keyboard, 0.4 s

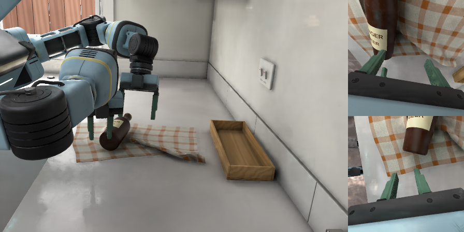R -181 358 839, -6 98 20, 95 0 31, 36. L -93 335 950, -4 93 -37, 99 0 -11, 88. Base. Camera 433, 2 33 94, 100 -6 0

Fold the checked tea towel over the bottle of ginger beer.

B -6 -1 0.5
